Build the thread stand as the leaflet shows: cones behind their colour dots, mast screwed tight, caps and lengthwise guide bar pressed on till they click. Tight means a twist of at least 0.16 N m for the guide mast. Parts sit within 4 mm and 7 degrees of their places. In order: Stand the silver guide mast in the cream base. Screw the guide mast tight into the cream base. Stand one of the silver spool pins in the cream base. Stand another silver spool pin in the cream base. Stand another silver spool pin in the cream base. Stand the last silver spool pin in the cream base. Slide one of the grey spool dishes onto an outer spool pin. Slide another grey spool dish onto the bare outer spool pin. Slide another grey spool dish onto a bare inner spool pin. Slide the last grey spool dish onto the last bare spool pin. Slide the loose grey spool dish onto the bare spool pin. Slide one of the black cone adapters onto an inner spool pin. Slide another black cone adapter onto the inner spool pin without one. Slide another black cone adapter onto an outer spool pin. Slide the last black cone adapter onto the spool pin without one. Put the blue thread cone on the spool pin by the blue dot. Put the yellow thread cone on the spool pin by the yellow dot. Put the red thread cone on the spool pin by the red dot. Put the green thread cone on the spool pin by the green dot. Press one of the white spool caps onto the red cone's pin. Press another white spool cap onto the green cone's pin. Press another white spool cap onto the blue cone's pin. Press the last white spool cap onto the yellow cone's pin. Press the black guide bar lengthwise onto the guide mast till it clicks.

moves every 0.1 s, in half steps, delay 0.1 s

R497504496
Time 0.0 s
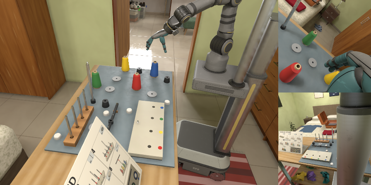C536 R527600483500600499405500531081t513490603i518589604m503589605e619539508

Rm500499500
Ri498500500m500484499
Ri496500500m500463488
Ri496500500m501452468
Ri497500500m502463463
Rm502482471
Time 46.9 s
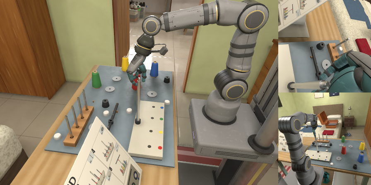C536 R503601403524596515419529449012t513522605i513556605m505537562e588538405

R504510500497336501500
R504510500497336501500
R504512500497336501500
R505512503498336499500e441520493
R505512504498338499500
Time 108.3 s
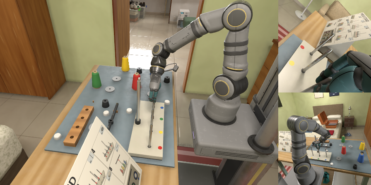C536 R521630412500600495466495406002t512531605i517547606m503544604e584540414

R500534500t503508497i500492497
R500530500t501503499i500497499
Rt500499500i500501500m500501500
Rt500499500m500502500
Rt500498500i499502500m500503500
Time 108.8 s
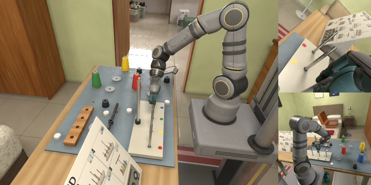C536 R521633412500600495466495406004t512530605i517548606m503544604e583540416

Rt500498500i499502500m500503500
Rt500494500i500507499m500507500
Rt501492500i501509499m500510501
Rt501494500i501507499
Ri501503500
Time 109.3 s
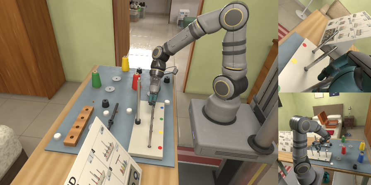C536 R521634412500600495466495406018t512524605i517555605m503553605e583541416

hold
R497512501
R496512500t500502500i500499500
Rt500506500i500494500m500495500
hold
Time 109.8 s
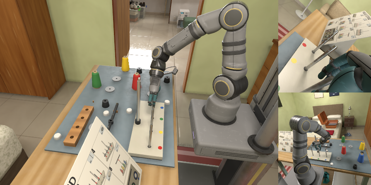C536 R521634412500600495466495406021t513522605i518557605m503556605e583541416

Rt500505500i500494500m500495500
Rt500505500i500494500m500495500
Rt500505500i500494500m500495500
Rt500505500i500494500m500495500
Rt500500499i500498500m500495500
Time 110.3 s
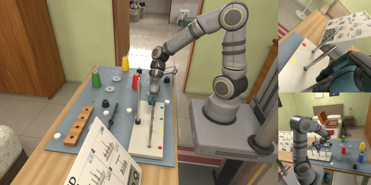C536 R521634412500600495466495406006t513530605i518548606m503548605e582541416

Rt500500499i500499499m500495500
R500512500t500505498i500495498m501499499
R502510501t501510498i499492498m501500499
Rt501513497i499491498m501500499
R502508501t501510498i499493498
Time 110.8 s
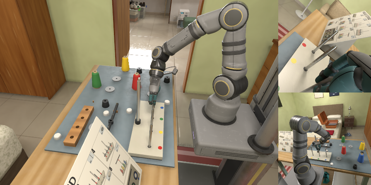C536 R521634412500600495466495406003t512531605i518547606m504545605e583541416

Rm500498499
Rt502508497
Rt501504499i500497499m500499499
R499512502t500500499i500500501m500501500
R499514502t500499500i500501500
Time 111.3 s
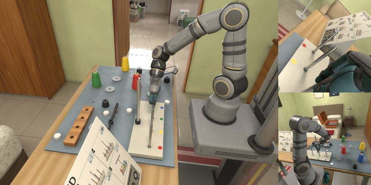C536 R521633412500600495466495406003t512531605i518547606m504546605e583540415

Rt500498500i500502500m500502500
Rt500498500i500502500m500503500
Rt500497500i500504500m500504500
Rt500492500i499509499m500509500
Rt501493500i500508499
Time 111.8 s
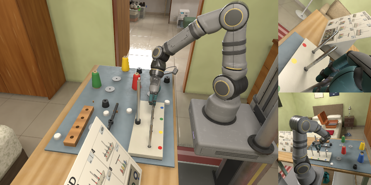C536 R521634412500600495466495406010t512528605i518551607m504550605e583541416

Rt501495500i500505499
hold
R499508502
R499496502
R499482502
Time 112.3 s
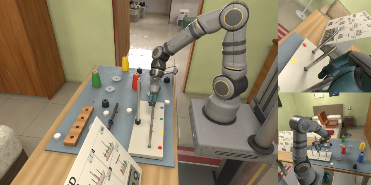C536 R521633412500600495466495406023t513522605i518557606m504556605e583541416

R500468500
R500462500t500497500i500503500m500504500
R500468500t500491500i500509500m500509500
R499478502t500486500i500514500m500514500
Rt500483500i500517500m500517500
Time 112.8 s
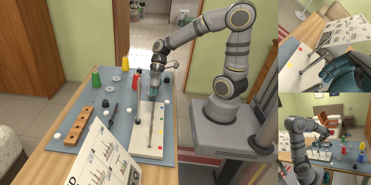C536 R521625412500600495466495406032t513517605i518562606m504562605e586539411

R497502501t500483500i500516500m500516500
hold
hold
hold
hold
hold
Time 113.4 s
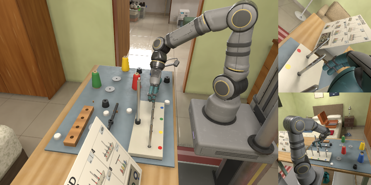C536 R521624412500600495466495406070t513498605i518580606m504580605e587539410

hold
Ri499501500m500498500
Rt500498500i498503500m500484497
Rt500495499i497506499m500467484
Rt500493498i496507498m501461465
Rt500494498m502472462
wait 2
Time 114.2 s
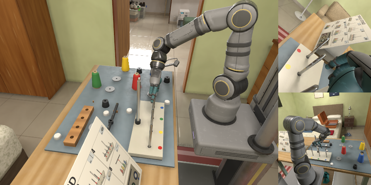C536 R521624412500600495466495406059t513492603i514588604m505539575e587539410

Rt500499500m500499496
Rm500500498
R499508502500502500500t500508502i500492502
R496498509499506497500t500510502i500491502
R489484522499514497500t500506501i499494501
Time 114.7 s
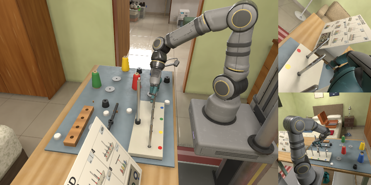C536 R521623412500600495465495406055t513493604i513585605m505537562e587539410

R477478547498524495500t500504501i500496501
R465478572497536492500t500507501i500493501m500500498
R448486602495546488500t500501500i500499500m499500500
R437494625493556488500t500499499i500502499m500500501
R429504641491562487500t500497499i500504499m500500501
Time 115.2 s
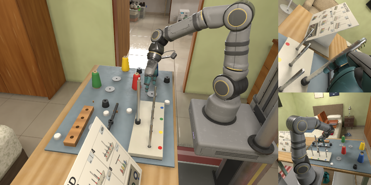C536 R515617424504600493447496416044t513501605i513577606m505537562e585540413

R427508649490564488500
R427512654490566488500
R426514656489566490500
R426514653489566490500
R427514649488564492500
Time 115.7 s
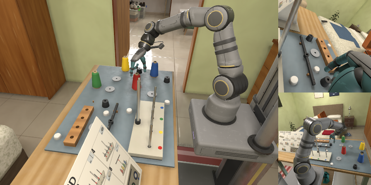C536 R501617453507598483416497446048t513498604i513580605m505537562e577546430

R434514635487560494500
R444514620488552497500
R454514593492542498500
R465512572494532499500
R478512545
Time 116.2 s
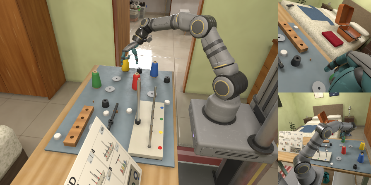C536 R489617477503596473402498480048t513498604i513580605m505537562e568558443

R489512523500512500500
hold
hold
R498512499500500500500
hold
hold
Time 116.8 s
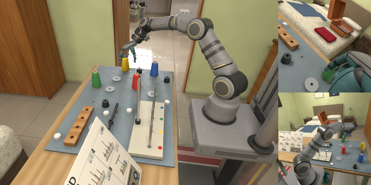C536 R487617481502596472401498487048t513498604i513580605m505537562e566561445

hold
R493518510497506501500
R480538532495524502500
R460570563488546503500
R446604594481570502500
R439634617478588505500
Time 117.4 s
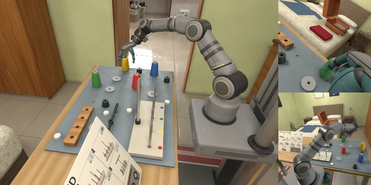C536 R485620484498595469400497497048t513498604i513580605m505537562e564564447

R442654628476596504500
R452658621479596506500
R464644601483584507500
R478612574488564505500
R487574545494540504500
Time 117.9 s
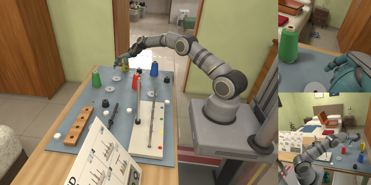C536 R473645506476589462415499553048t513498604i513580605m505537562e557585455

hold
hold
R499516502
hold
hold
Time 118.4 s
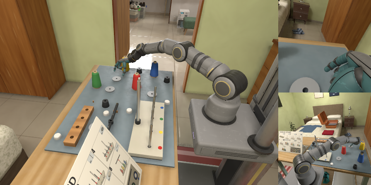C536 R472653512468588465426500567048t513498604i513580605m505537562e556591456

R500512500
R495522493
R489532486
R482546478
R480554477501500503500t500503500i500497500
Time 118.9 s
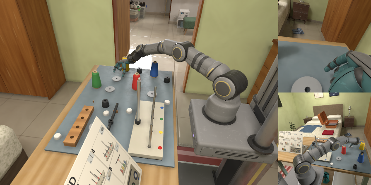C536 R471655511468588465426500567048t513498604i513580605m505537562e555592455

R485554481t500506500i500494500
R492548489
R495536496t500505500i500495500
Rt500505500i500495500
Ri500494500
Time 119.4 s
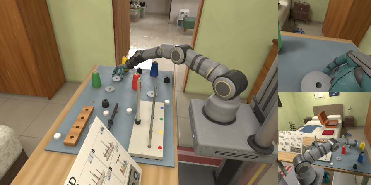C536 R468662508467588465426498567039t513504604i513574605m505537562e554595455

Rt500505500i500495500
Rt499505500i500495500
Rt499502500i500499500
Rt499505500i500496500
Rt499509500i500492499m500500498
Rt500513500i501489499m500500497
hold
Rt500514499i501490499m500500497
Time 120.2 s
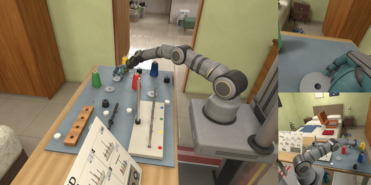C536 R468662508467588465426499567035t514505604i513567605m505537560e554595455

Rm500500497
R498514499
R499500497500498500500m500500497
R502482492500494500500e498472490
R509462473500488500500e506442492
R517448451500480500500t500513500i501489499m500500498e517416488
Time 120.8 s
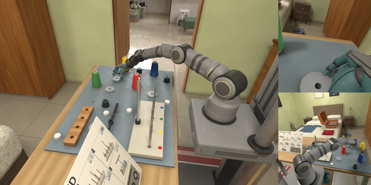C536 R469660507468588464425499566034t513506604i513568605m505537556e554594455

R529442418500470500500e533392483
R538440394500464500500
R546442373500458500500i501488499m500501498
R553446363500456500500
R563448362498456499500
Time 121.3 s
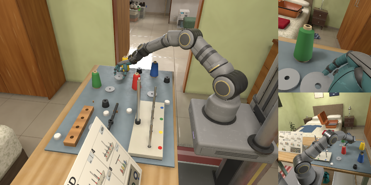C536 R475647490475588459413498549034t513507605i513568605m505537553e560574451

R573448364498454499500
R585448372498454499500
R596448380498454499500
R608450392499454497500
R616450403499454497500
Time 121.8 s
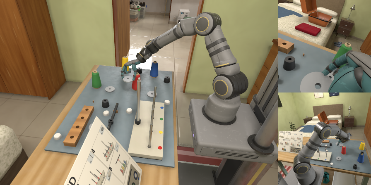C536 R491634465488588454402498522034t513507605i513568605m505538552e572556442

R620452414499456497500
R618456422498458499500
R607462432498462499500
R592470443498468499500
R570480456498474499500
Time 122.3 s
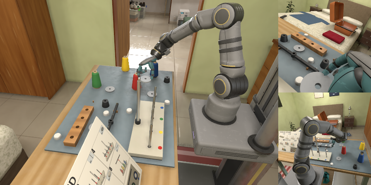C536 R513623448501588453400498494034t513507605i513568605m505538552e583544428

R551488469499480497500
R530498484t502512499
hold
R505510498498498499500
hold
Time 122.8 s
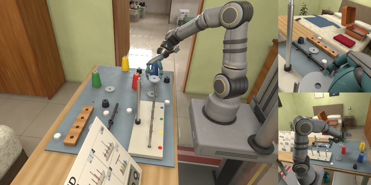C536 R522619443506588453401499484034t514507605i513568605m505538552e587541421

hold
hold
R500512487
R502514472
R503516457
R504520451
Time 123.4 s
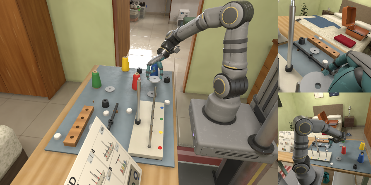C536 R522620442506588453401498484034t514507604i513568605m505538552e587541420

R504524455
R503528466
R501534480
R500538491
R499546497
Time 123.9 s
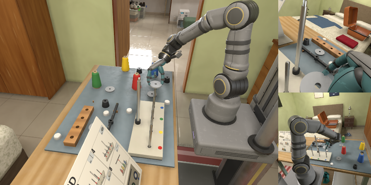C536 R523622434506588453401499484034t514507604i513568605m505538552e588540415

R500556500
R500572500
R499590502
R499608502
R499622502
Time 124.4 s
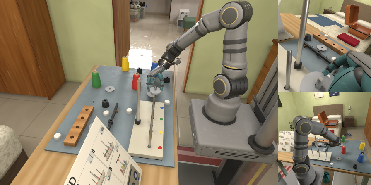C536 R523632434506588452401498484034t514507604i513568605m505538552e586541422

R500620500
R500608500
R500588500
R498568499t500509500i500491499
R498546499t500503500i500497500
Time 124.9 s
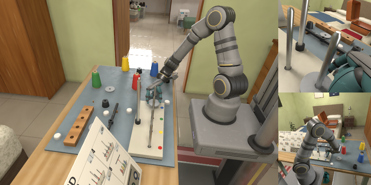C536 R523651434507588452401498484034t514507604i513568605m505538552e580549437

R499530502t500499500i500501500
Rt500499500
R499514502t500498500i500502500
Rt500498500i500502500
Rt499494500i500507500m500500502
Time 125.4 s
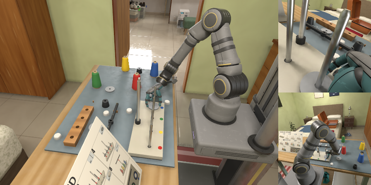C536 R523656434507588453401499484037t514505605i513570605m505538552e578551440

Rt498492500i500508500m500499505
Rt498492500m500498506
R500510500t498494499m500499506
R498496499t498495499i500503500m500500505
R494480504500502500500
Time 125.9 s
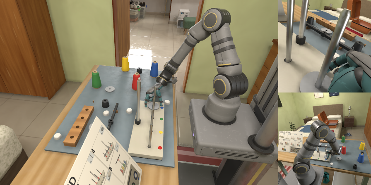C536 R523656434507588453401499484049t513496604i513578605m505536559e578551440

R477468520500508500500t500502500m500500502
R455466538500516500500t501504501
R426474560498522499500m500500501
R404484578498528499500
R388496592500530500500
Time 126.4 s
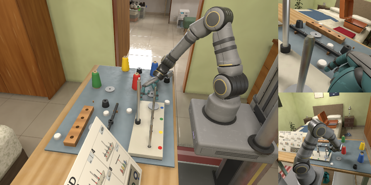C536 R515648440503588452400499492049t513497605i513581605m505536562e579549436

R380504600500534500500t500501500
R377508602500534500500
R374512603500536500500
R374512603502536501500
R375514601501536503500
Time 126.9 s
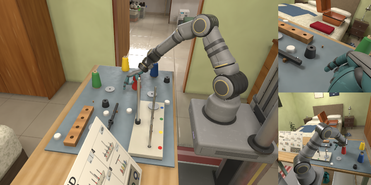C536 R492647459493587452401500514048t513498605i513581605m505536562e570557443

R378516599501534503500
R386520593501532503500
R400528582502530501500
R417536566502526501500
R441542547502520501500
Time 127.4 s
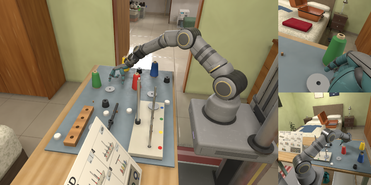C536 R469648478483587454406500535048t513498605i513581605m505536562e557572448

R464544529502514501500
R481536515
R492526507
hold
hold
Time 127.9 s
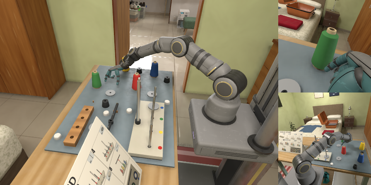C536 R463653483480588456409500542048t513498605i513581605m505536562e551582448

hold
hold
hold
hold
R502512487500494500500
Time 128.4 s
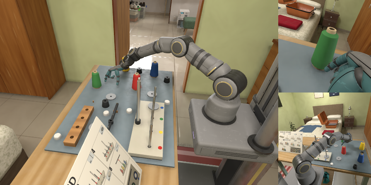C536 R463653483479588457409499542048t513498605i513581605m505536562e551582449

R502512474500488500500
R503512453500476500500
R506510438500468500500
R507512430500464500500
R507512430500466500500
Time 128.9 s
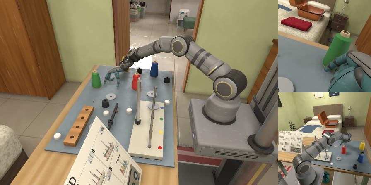C536 R464653476485588454405499530048t513498605i513581605m505536562e552581448

R506512443500472500500
R503510457500480500500
R502510474500486500500
hold
hold
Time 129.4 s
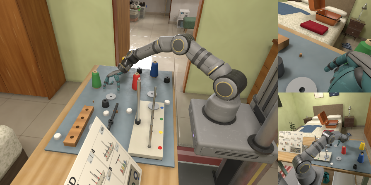C536 R465653466492588453401499514048t513498605i513581605m505536562e551579447

R501512498
hold
hold
R500522491
R499534479
R498546468
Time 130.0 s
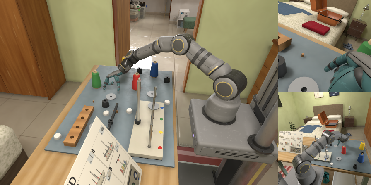C536 R465654465493588453401499513048t513498605i513581605m505536562e551579447

R498554463t500502500i500498500
R499552470t500504500i500495500
R500548482
R501536494t500504500i500496500
Rt500503500i500496500
